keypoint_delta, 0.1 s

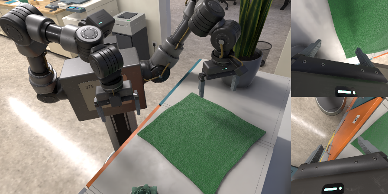R -140 479 485, 0 100 0, 99 0 16, 110. L 207 479 567, 0 100 0, -99 0 -16, 110. Camera 1692, -7 64 76, 99 11 0

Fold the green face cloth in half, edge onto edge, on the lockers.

R503501494542502520465499494 L496501504538500511460501487
